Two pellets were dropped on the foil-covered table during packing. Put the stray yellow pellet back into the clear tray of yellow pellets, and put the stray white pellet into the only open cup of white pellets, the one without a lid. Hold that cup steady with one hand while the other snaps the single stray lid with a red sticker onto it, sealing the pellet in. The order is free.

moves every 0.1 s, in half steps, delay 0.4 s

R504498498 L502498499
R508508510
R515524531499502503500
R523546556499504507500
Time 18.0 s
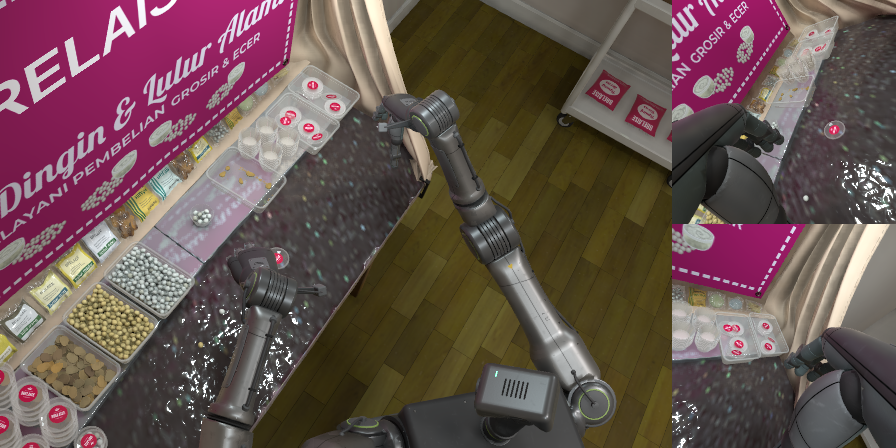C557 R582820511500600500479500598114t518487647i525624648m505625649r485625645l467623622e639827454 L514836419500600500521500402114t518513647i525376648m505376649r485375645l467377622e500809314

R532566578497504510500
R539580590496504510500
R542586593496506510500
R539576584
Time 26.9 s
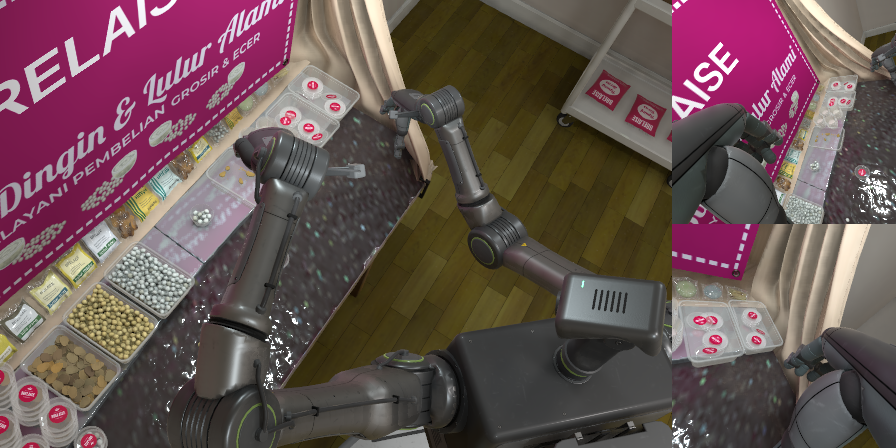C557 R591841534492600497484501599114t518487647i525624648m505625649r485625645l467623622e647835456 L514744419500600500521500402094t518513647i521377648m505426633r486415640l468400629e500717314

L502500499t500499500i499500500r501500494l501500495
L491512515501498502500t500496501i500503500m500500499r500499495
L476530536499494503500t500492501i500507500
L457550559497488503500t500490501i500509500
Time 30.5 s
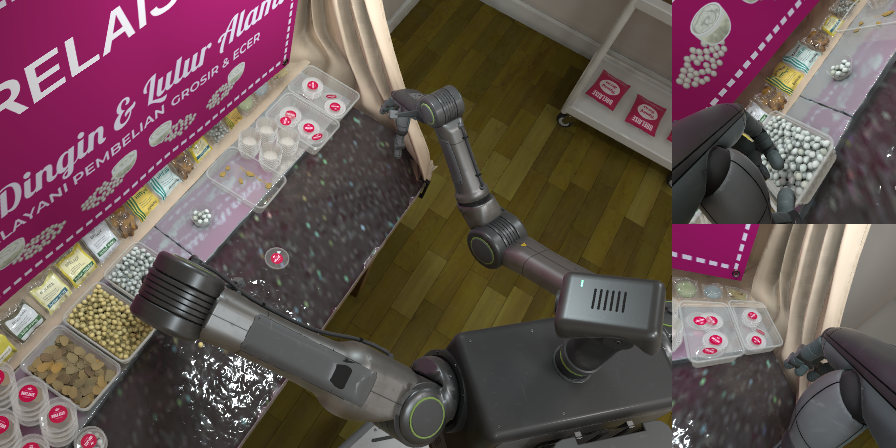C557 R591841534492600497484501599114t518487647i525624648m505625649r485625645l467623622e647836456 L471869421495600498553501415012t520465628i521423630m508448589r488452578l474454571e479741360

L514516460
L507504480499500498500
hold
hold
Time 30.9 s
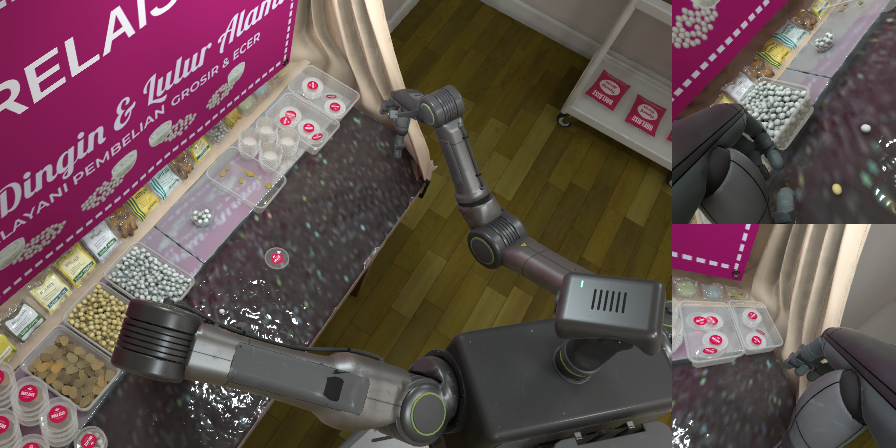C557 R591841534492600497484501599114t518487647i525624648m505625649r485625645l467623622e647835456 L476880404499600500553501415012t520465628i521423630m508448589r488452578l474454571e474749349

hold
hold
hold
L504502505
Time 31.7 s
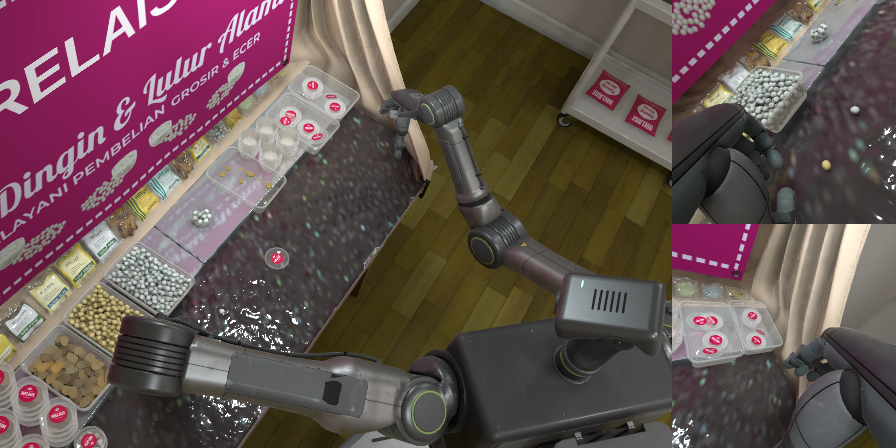C557 R591841534492600497484501599114t518487647i525624648m505625649r485625645l467623622e647835456 L478881401500600500553500415012t520465628i521423630m508448589r488452578l474454571e474750349

hold
hold
hold
hold
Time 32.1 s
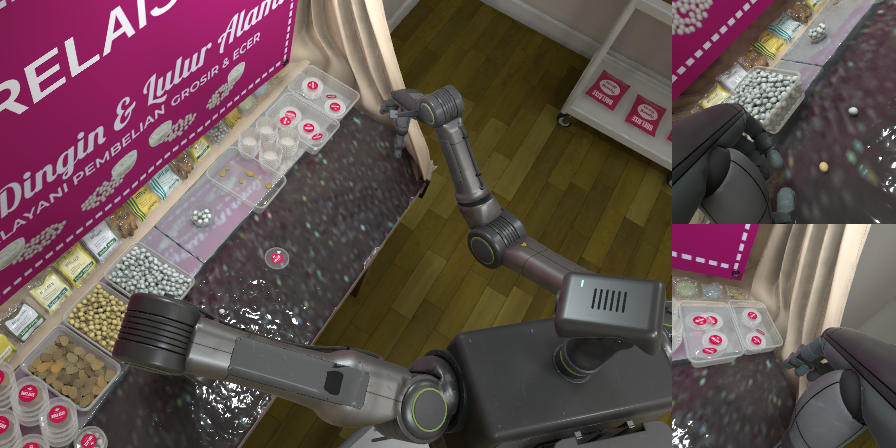C557 R591841534492600497484501599114t518487647i525624648m505625649r485625645l467623622e647835456 L478882402500600500553500415012t520465628i521423630m508448589r488452578l474454571e475749355

hold
L503494497
L503492497
hold
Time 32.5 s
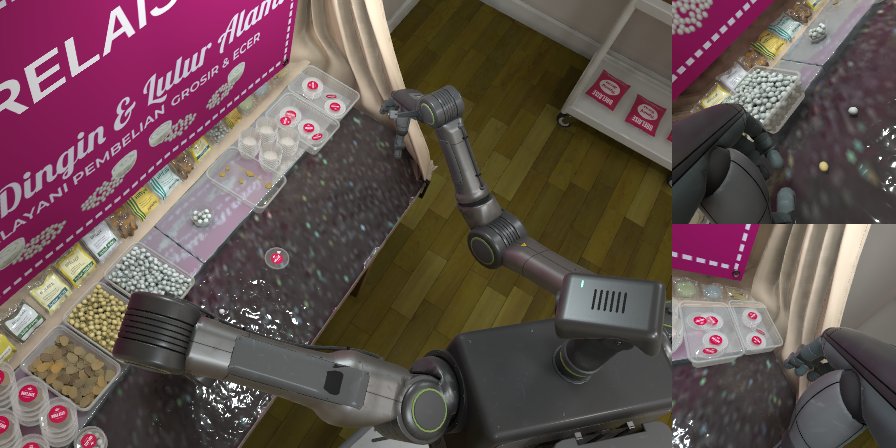C557 R591841534492600497484501599114t518487647i525624648m505625649r485625645l467623622e647835456 L478882402500600500553500415012t520465628i521423630m508448589r488452578l474454571e475749355

L503492497
hold
hold
hold
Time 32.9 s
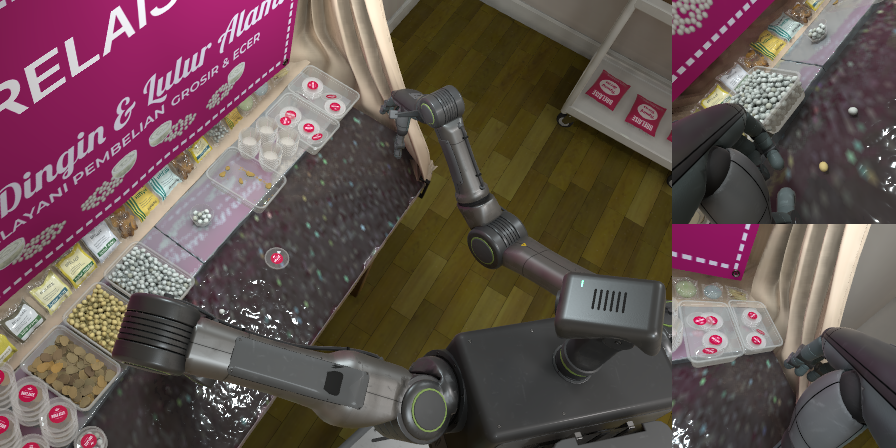C557 R591841534492600497484501599114t518487647i525624648m505625649r485625645l467623622e647835456 L478882402500600500553500415012t520465628i521423630m508448589r488452578l474454571e474749354

hold
hold
L499494498
L497492497501498502500
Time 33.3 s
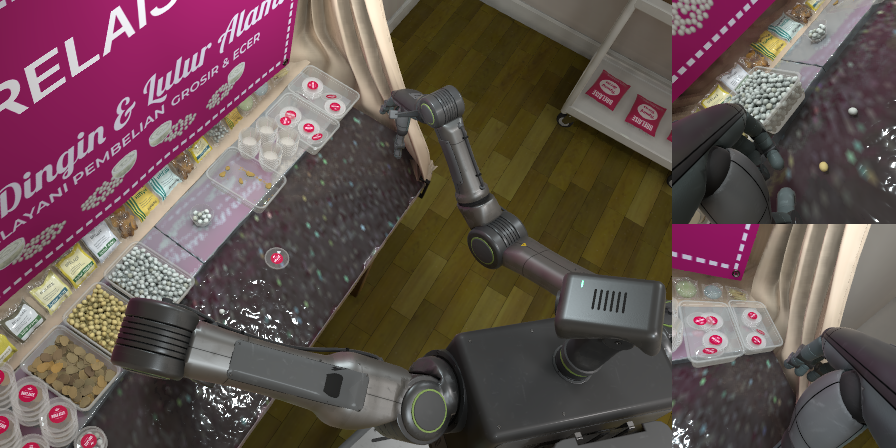C557 R591841534492600497484501599114t518487647i525624648m505625649r485625645l467623622e647835456 L478882402500600500553500415012t520465628i521423630m508448589r488452578l474454571e474749353

L490488497502498504500
L486486497502496506500
L481484497503496507500
L479482496504496509500
L478482494502496510500
L482484492501494508500e490532418
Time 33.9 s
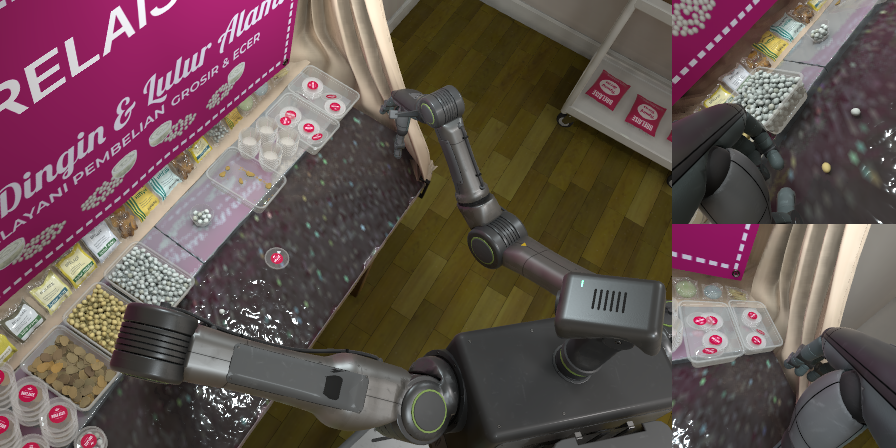C557 R591841534492600497484501599114t518487647i525624648m505625649r485625645l467623622e647835456 L477881402499600500554501416012t520465628i521423630m508448589r488452578l474454571e474750350

L485486491e490542411
L493490492499496503500e491550409
L498494494e493558414
L505500496499500498500e494566418
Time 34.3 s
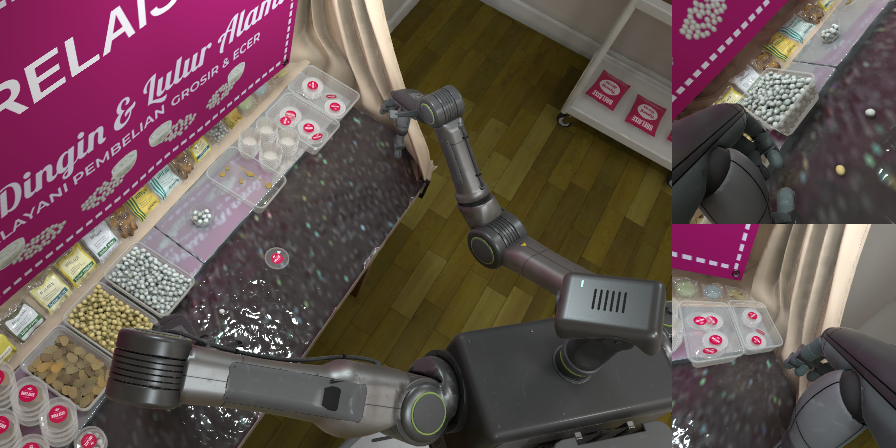C557 R591841534492600497484501599114t518487647i525624648m505625649r485625645l467623622e647835456 L473879401494600501556504417012t520465628i521423630m508448589r488452578l474454571e473753340

L512504497
L520506501500502494500
L525506503500504494500
L526506506499506492500
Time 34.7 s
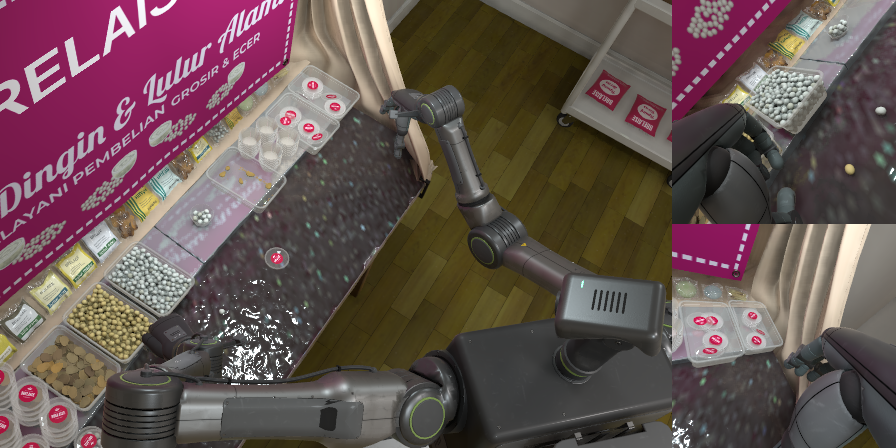C557 R591841534492600497484501599114t518487647i525624648m505625649r485625645l467623622e647835456 L472879401493600500557504418012t520465628i521423630m508448589r488452578l474454571e472761326

L526506506499506492500
L525506507501506493500
L521504504502506495500
L516500502
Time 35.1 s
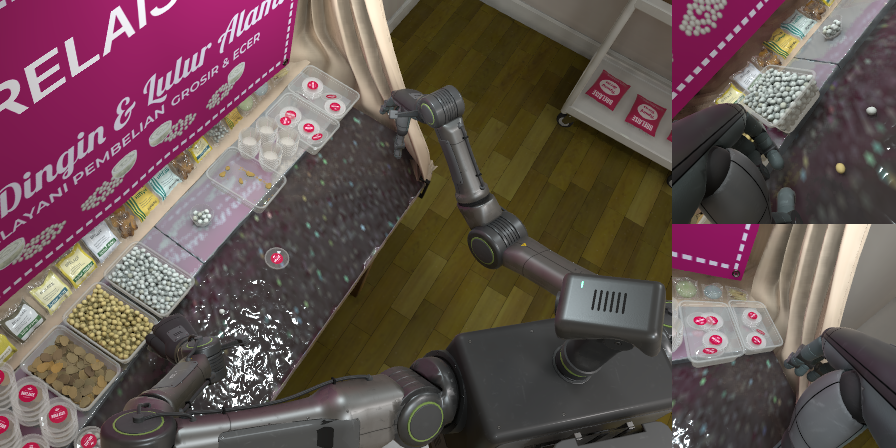C557 R591841534492600497484501599114t518487647i525624648m505625649r485625645l467623622e647835456 L475880402496600500556502417012t520465628i521423630m508448589r488452578l474454571e471772316

L509498501501502497500
hold
hold
L503496497500500500500
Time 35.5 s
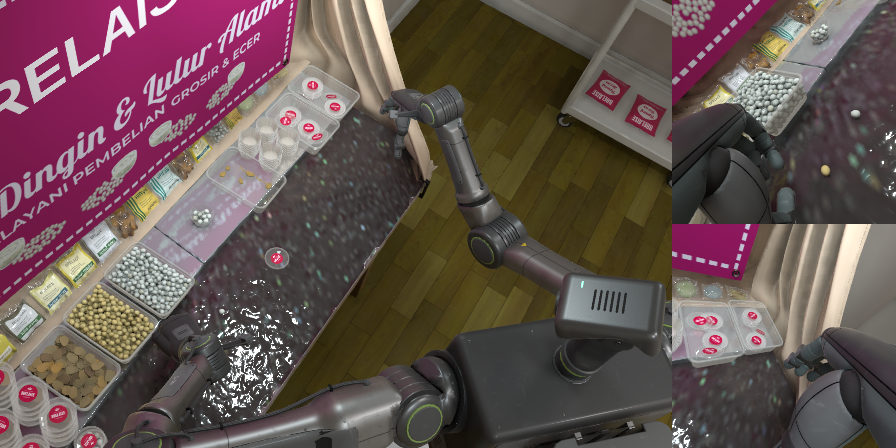C557 R591841534492600497484501599114t518487647i525624648m505625649r485625645l467623622e647835456 L478882403499600500553500415012t520465628i521423630m508448589r488452578l474454571e472779312

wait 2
L504508505
L508520514
L514536524
L520544528
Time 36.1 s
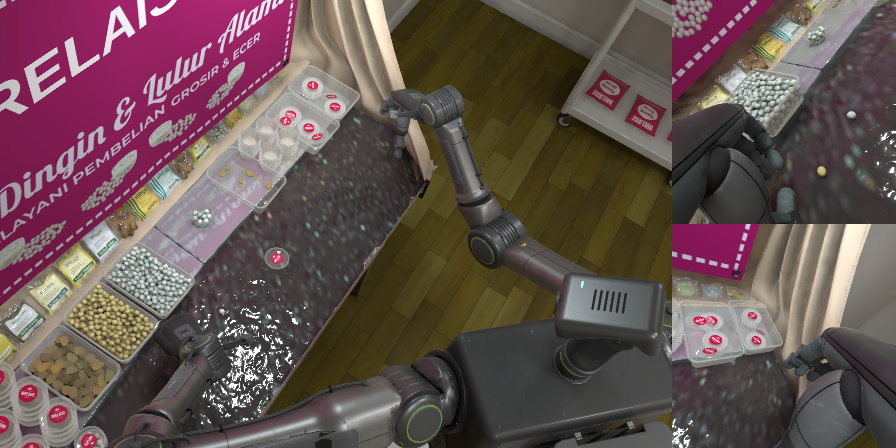C557 R591841534492600497484501599114t518487647i525624648m505625649r485625645l467623622e647835456 L479882403500600500553500415012t520465628i521423630m508448589r488452578l474454571e472780312

L523546530t501500500
L521538526
L517526519
hold
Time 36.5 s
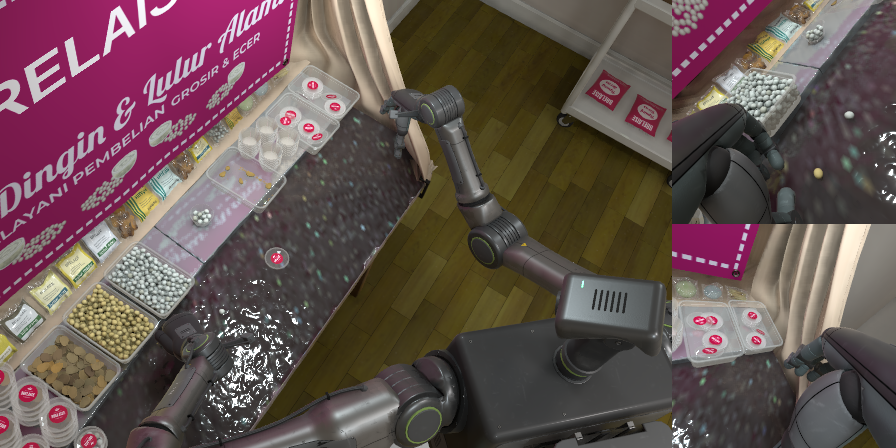C557 R591841534492600497484501599114t518487647i525624648m505625649r485625645l467623622e647835456 L479884405500600500553500415012t520465628i521423630m508448589r488452578l474454571e473792307

hold
L502500499
hold
hold
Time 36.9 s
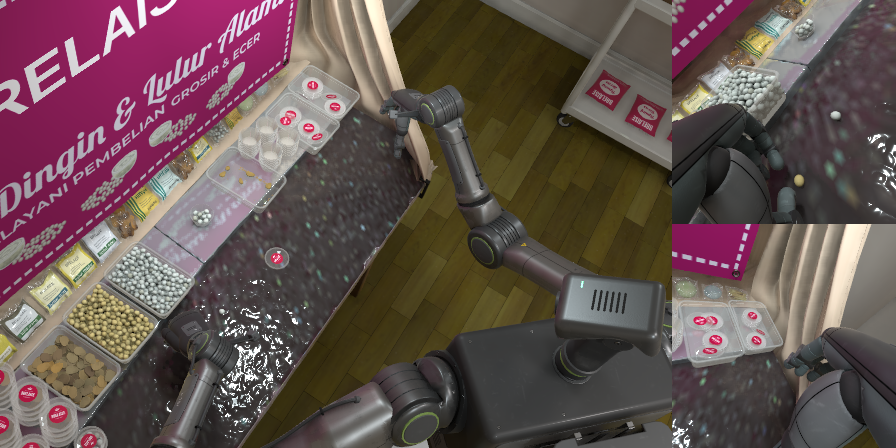C557 R591841534492600497484501599114t518487647i525624648m505625649r485625645l467623622e647835456 L483892410500600500553500415012t521465628i521423630m508448589r488452578l474454571e479819304

hold
hold
hold
L502498499
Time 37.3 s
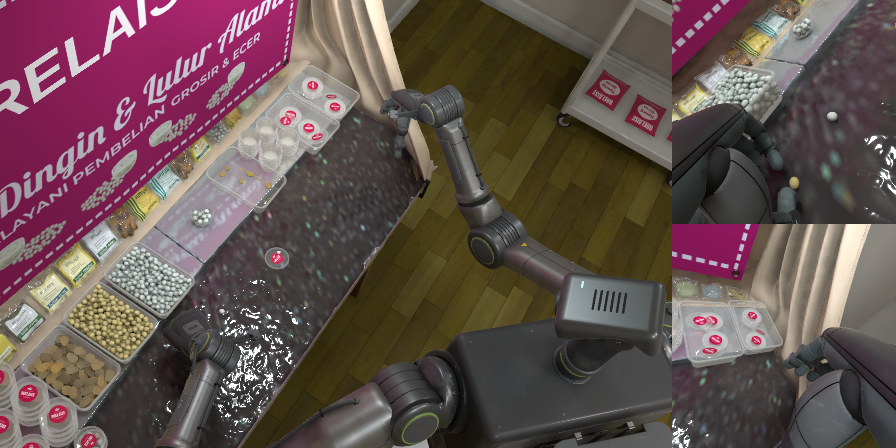C557 R591841534492600497484501599114t518487647i525624648m505625649r485625645l467623622e647835456 L483892410500600500553500415012t521465628i521423630m508448589r488452578l474454571e480820304

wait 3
L504502498
L506506500
L507510501
L507510501
L504510500
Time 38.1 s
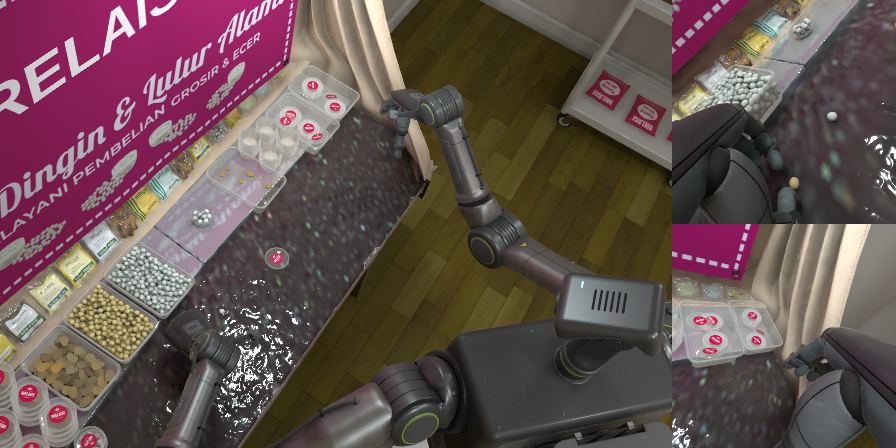C557 R591841534492600497484501599114t518487647i525624648m505625649r485625645l467623622e647835456 L483892410500600500553500415012t521465628i521423630m508448589r488452578l474454571e480820304

L504510498
L504512498
L504512498
L504512498
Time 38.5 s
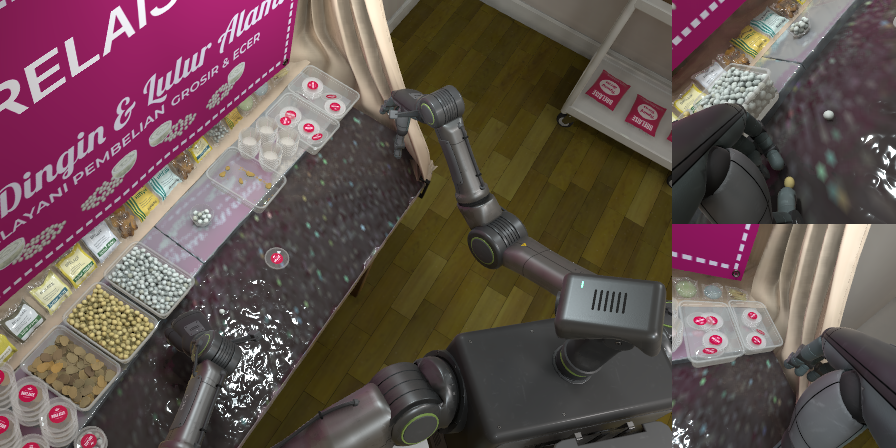C557 R591841534492600497484501599114t518487647i525624648m505625649r485625645l467623622e647835456 L483894411500600500553500415012t521465628i521423630m508448589r488452578l474454571e481824304

L501496497
hold
hold
hold
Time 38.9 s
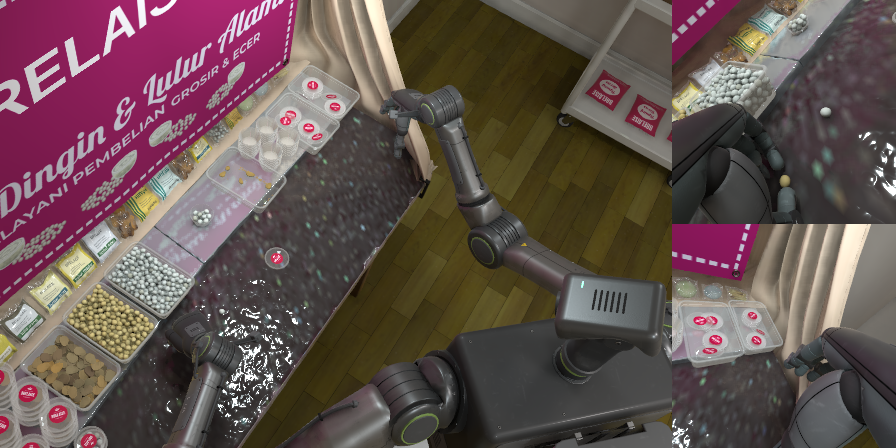C557 R591841534492600497484501599114t518487647i525624648m505625649r485625645l467623622e647835456 L484896411500600500553500415011t521465628i521424629m508448589r488452578l474454571e483827304

hold
hold
Lt500498500i500502500
Lt500495500i501505500
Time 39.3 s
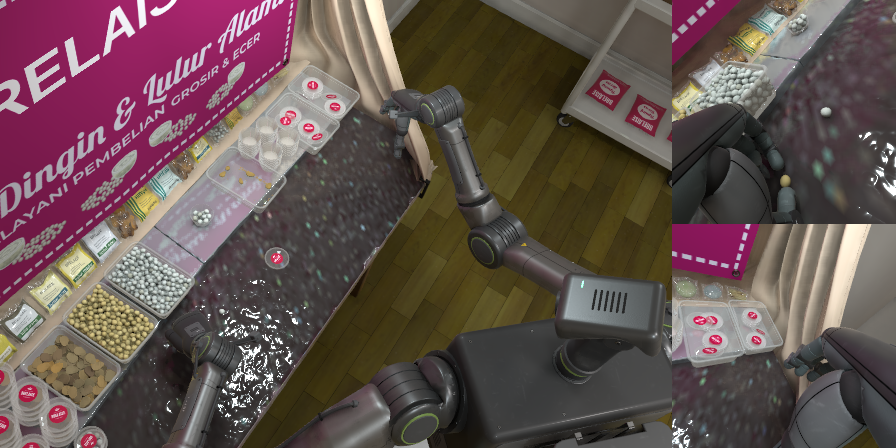C557 R591841534492600497484501599114t518487647i525624648m505625649r485625645l467623622e647835456 L483896411500600500553500415011t521465628i521424629m508448589r488452578l474454571e482826304

hold
L504498498i501505500
Li500505500
Li500505500
Lt499498500i500505500
Lt500497500i501505500
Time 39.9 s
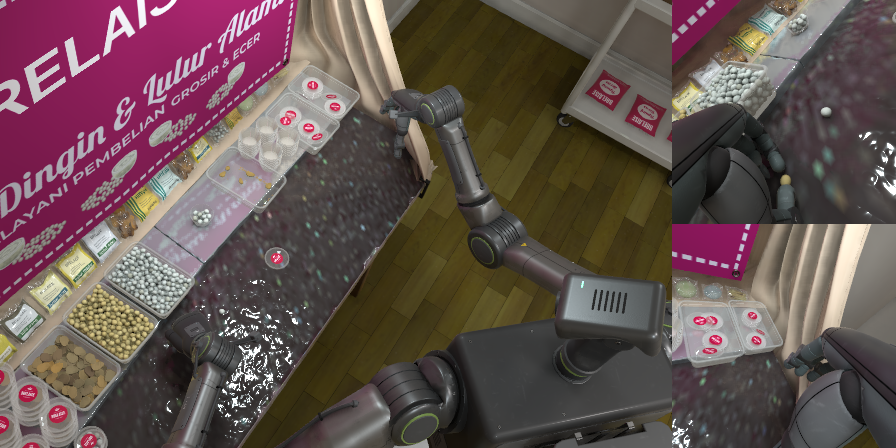C557 R591841534492600497484501599114t518487647i525624648m505625649r485625645l467623622e647835456 L483896410500600500553500415005t521461628i522428630m508448589r488452578l474454571e482826304

Lt500500499i500501500
Lt500499499i500501499m500500497r500500498l501500498
L501500497m500500496r500500497l501499497
Lt500497499i500502499r500500497
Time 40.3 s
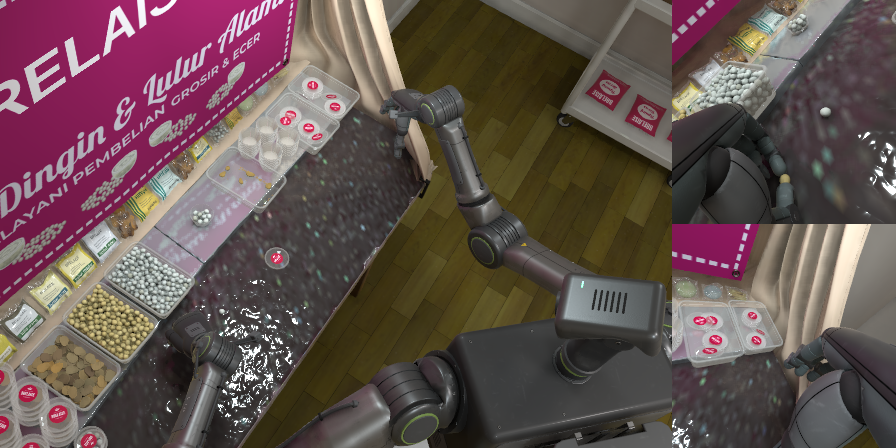C557 R591841534492600497484501599114t518487647i525624648m505625649r485625645l467623622e647835456 L484896410500600500553500415002t521460628i522432630m508448589r488452578l474454571e483827304

L502500499m500500497r500499497l500499498
L502500499m500500497l500500498
Lr500499498
hold
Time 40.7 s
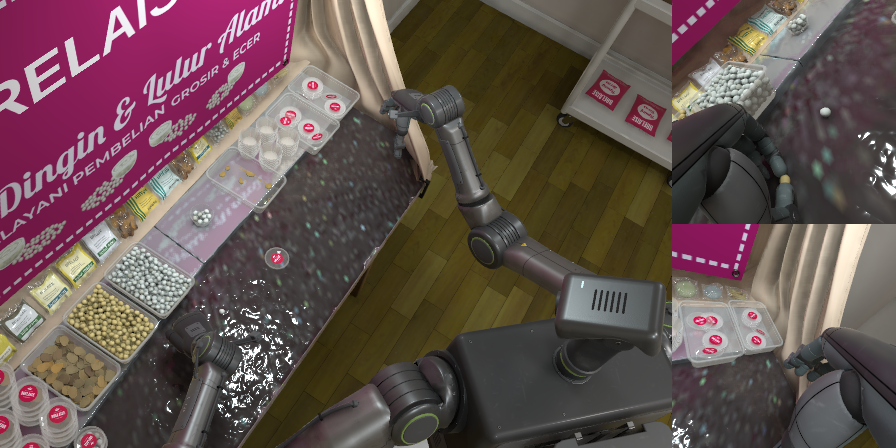C557 R591841534492600497484501599114t518487647i525624648m505625649r485625645l467623622e647835456 L484896410500600500553500415001t520460628i522433629m508448586r488452576l475453569e483827304

hold
hold
L502492499
L502484499
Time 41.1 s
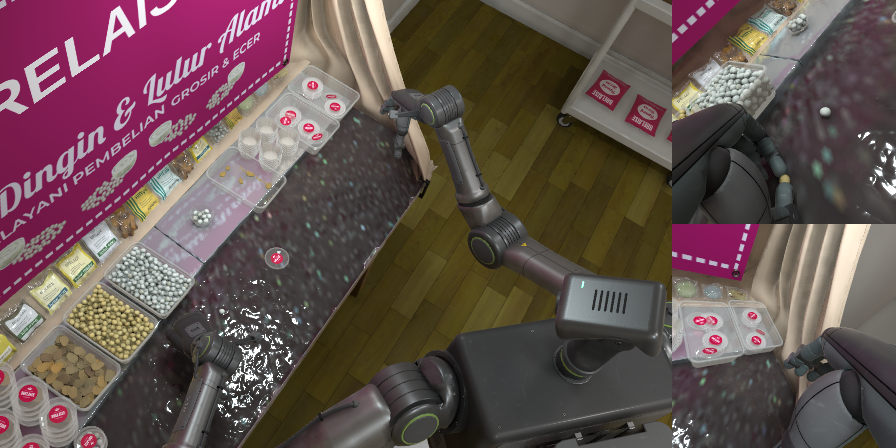C557 R591841534492600497484501599114t518487647i525624648m505625649r485625645l467623622e647835456 L484896411500600500553500415001t520460627i522434629m508448582r488451573l475453566e483827304

L501468502
L499448507
L485426517i500502499
L468412526
L445414534498504501500
L423424538498506501500
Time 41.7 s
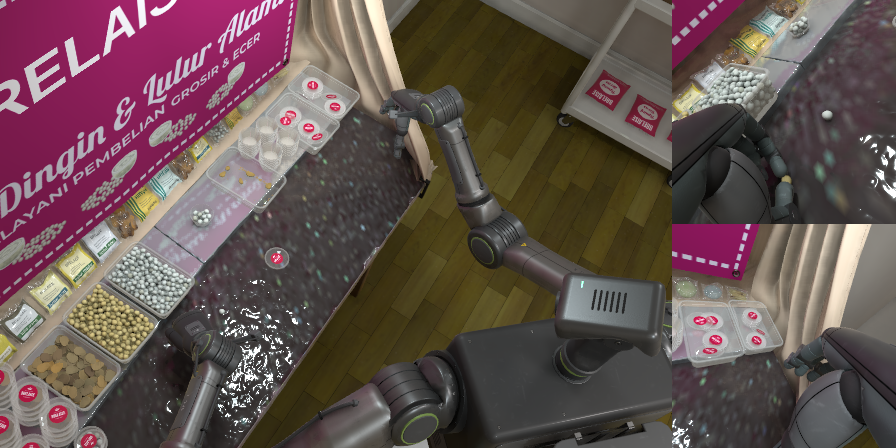C557 R591841534492600497484501599114t518487647i525624648m505625649r485625645l467623622e647835456 L483892411500600500553500415000t520459627i522434630m508448582r488451573l475453566e480822305

L403442538500512500500
L389458535500516500500
L383472526502522499500
L385480519503524501500
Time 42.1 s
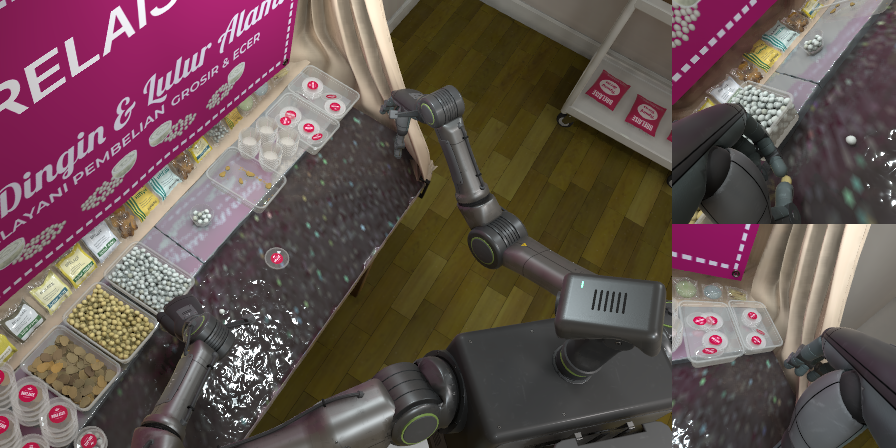C557 R591841534492600497484501599114t518487647i525624648m505625649r485625645l467623622e647835456 L476880416500600499552499414000t520459627i522434630m508448582r488451573l475453566e472799312

L389486509503526501500
L399492502503524501500
L404496498503524501500
L408508492503524501500
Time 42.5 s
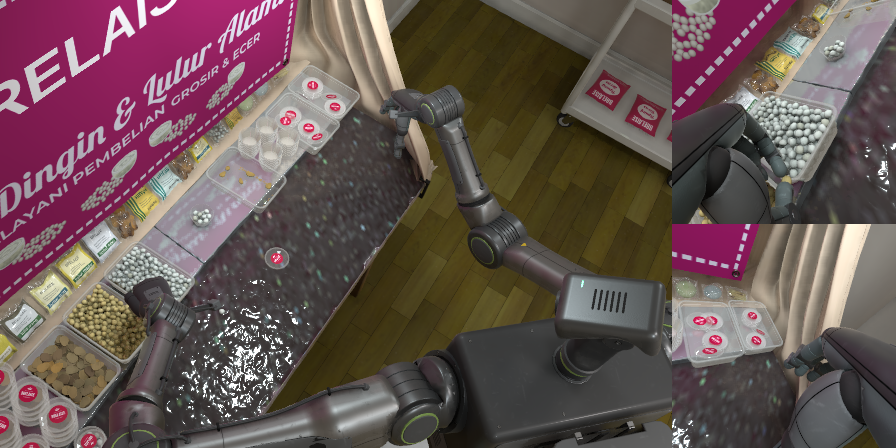C557 R591841534492600497484501599114t518487647i525624648m505625649r485625645l467623622e647835456 L458875420501600498542498409000t520459627i522434630m508448582r488451573l475453566e470787318

L411522489501526502500
L433534491501520502500
L463542494
L486536497
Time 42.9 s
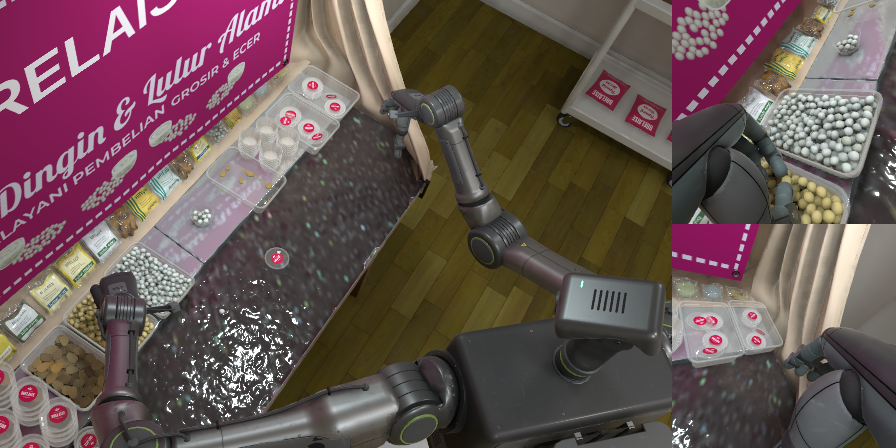C557 R591841534492600497484501599114t518487647i525624648m505625649r485625645l467623622e647836456 L442875420501600499530499405000t520459627i522434630m508448582r488451573l475453566e470791318

L498520496501502502500
L501508497
hold
hold
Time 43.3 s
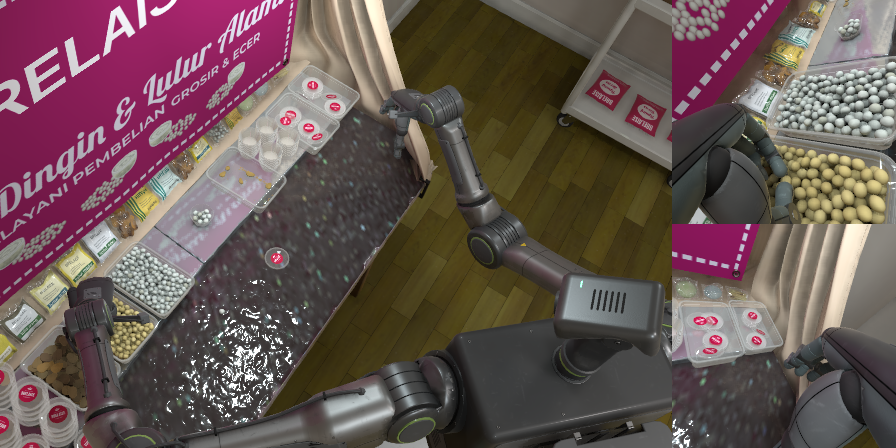C557 R591841534492600497484501599114t518487647i525624648m505625649r485625645l467623622e647836456 L434881419501600499521499402000t520459627i522434630m508448582r488451573l475453566e470803320

hold
hold
hold
hold
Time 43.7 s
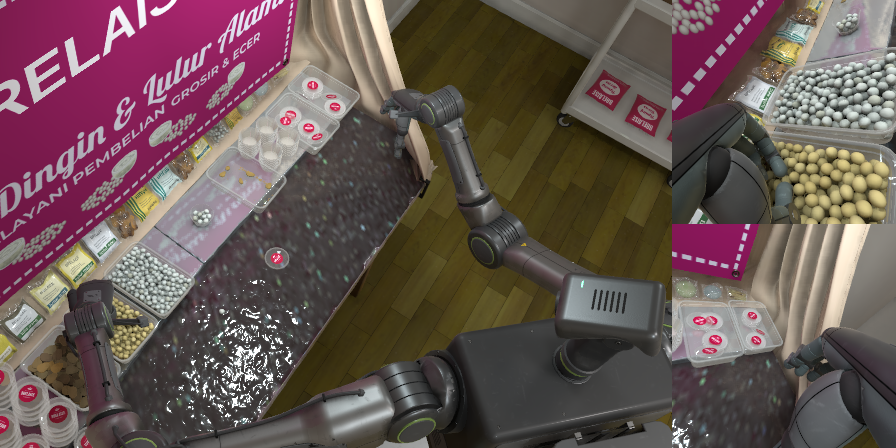C557 R591841534492600497484501599114t518487647i525624648m505625649r485625645l467623622e647836456 L434882419500600499521499402000t520459627i522434630m508448582r488451573l475453566e471805320

hold
hold
hold
hold
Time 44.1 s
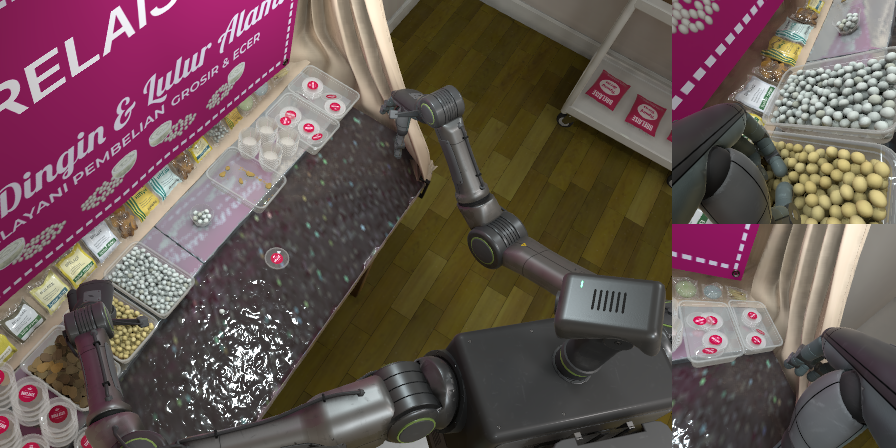C557 R591841534492600497484501599114t518487647i525624648m505625649r485625645l467623622e647836456 L434882419500600499521499402000t520459627i522434630m508448582r488451573l475453566e471805320

hold
hold
hold
hold
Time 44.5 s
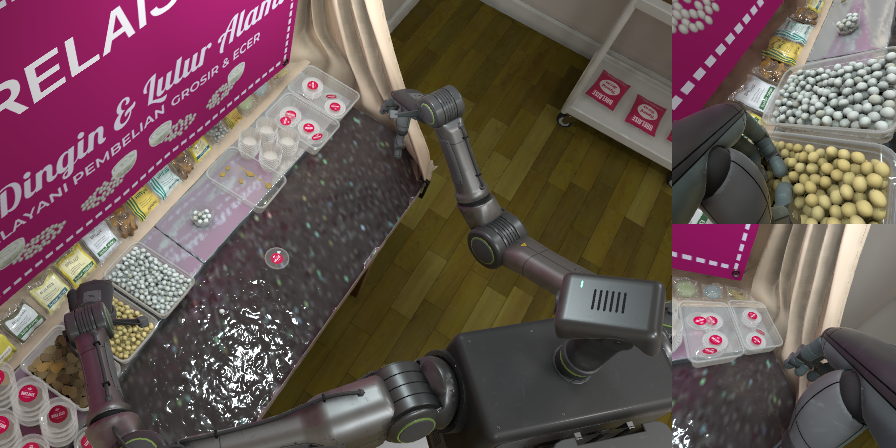C557 R591841534492600497484501599114t518487647i525624648m505625649r485625645l467623622e647836456 L434882419500600499521499402000t520459627i522434630m508448582r488451573l475453566e471805320

hold
hold
hold
hold
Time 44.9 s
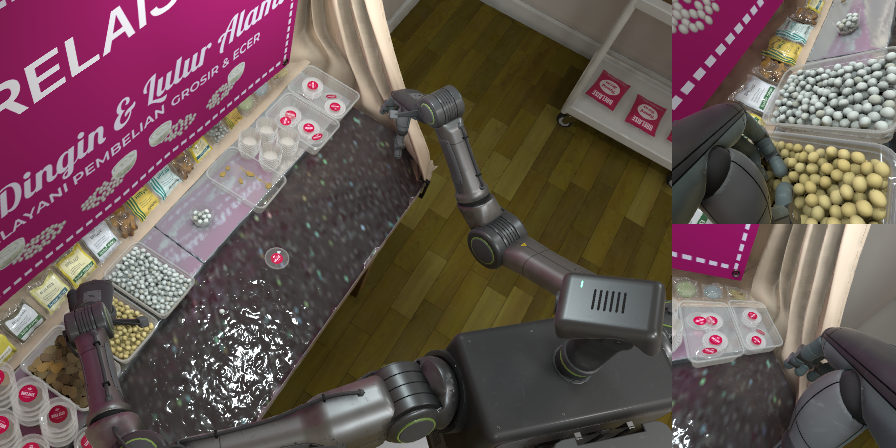C557 R591841534492600497484501599114t518487647i525624648m505625649r485625645l467623622e647836456 L434882419500600499521499402000t520459627i522434630m508448582r488451573l475453566e471805320

hold
hold
hold
hold
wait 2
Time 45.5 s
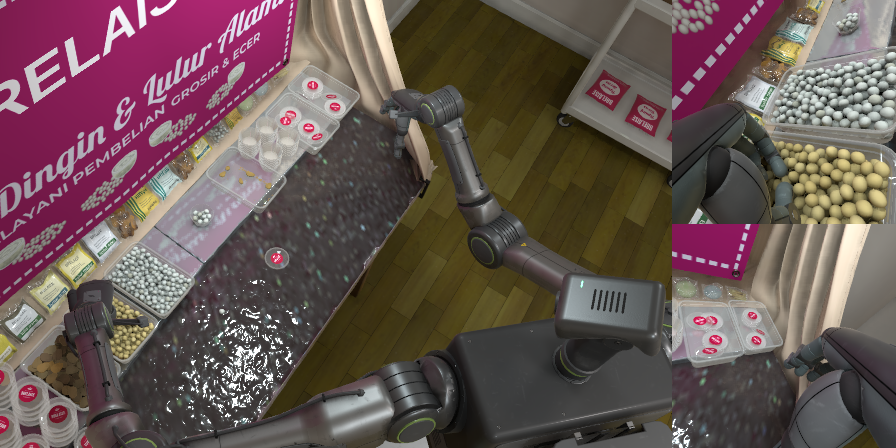C557 R591841534492600497484501599114t518487647i525624648m505625649r485625645l467623622e647836456 L434882419500600499521499402000t520459627i522434630m508448582r488451573l475453566e471805320

hold
hold
hold
hold
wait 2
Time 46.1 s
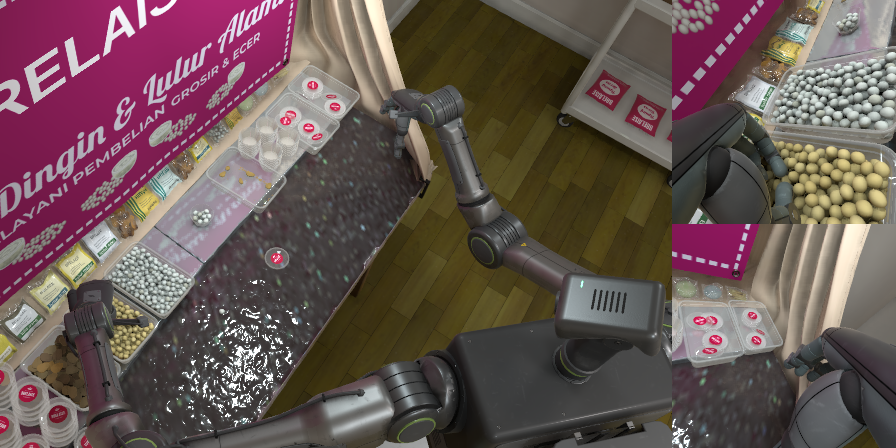C557 R591841534492600497484501599114t518487647i525624648m505625649r485625645l467623622e647836456 L434882419500600499521499402000t520459627i522434630m508448582r488451573l475453566e471805320

hold
hold
hold
hold
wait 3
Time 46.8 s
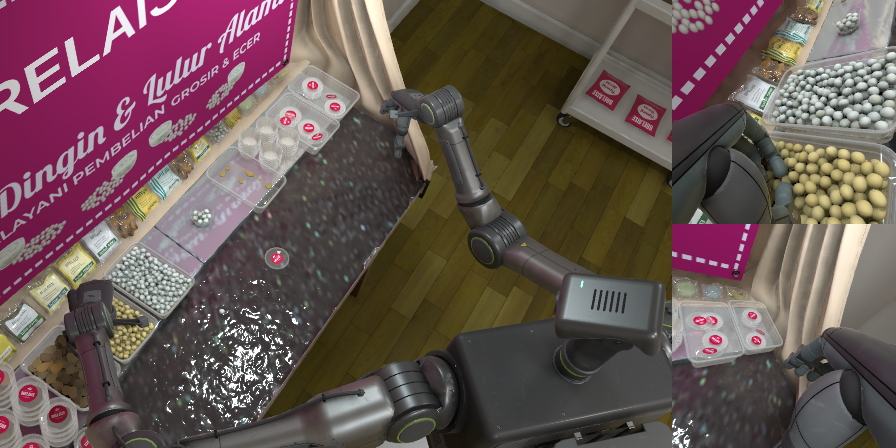C557 R591841534492600497484501599114t518487647i525624648m505625649r485625645l467623622e647836456 L434882419500600499521499402000t520459627i522434630m508448582r488451573l475453566e471805320

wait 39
Lt501500500i500499500m500500501r500500501l500500501
Lt500503500i499494500m500500503r500500502l500500502
Lt500506501i499490500r500502504l501501503
Li499490500m500500503r500501504l501501503
Lt500505500i499493500m499500503l500500502
Lt500503500i499495500l500500502
Lm500500502
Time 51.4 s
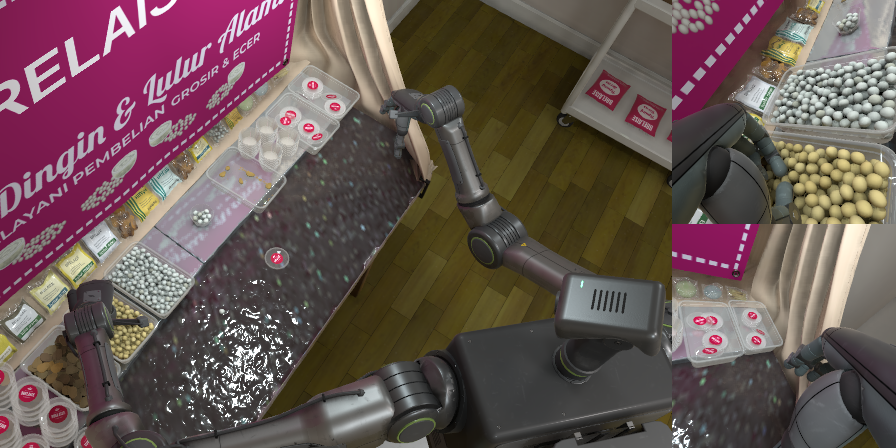C557 R591841534492600497484501599114t518487647i525624648m505625649r485625645l467623622e647836456 L434882419500600499521499402003t521460627i522431629m508448584r488451575l474453568e471805320

Lm500500501
Li500500501
L504494498i500501501
L504472498i500502501
